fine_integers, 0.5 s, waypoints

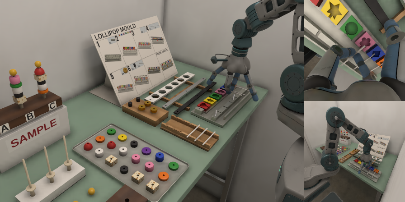R 475 -231 905, 2 0 -100, 0 -100 0, 0, tips 0 -9 157, 97 0 156, 0 9 158, -109 0 150. Base. Camera 143 758 1434, 51 -68 -52, -79 -62 4
47519,-23139,90463,-31406,-51,-376,0,0,-913,15702,9708,0,15551,0,900,15761,-10893,0,15033,0,0,0

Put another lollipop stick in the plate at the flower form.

47544,-23410,89155,-31418,61,-384,0,0,-345,15447,9717,0,15543,0,-151,15223,-10908,0,14981,-1,0,-2
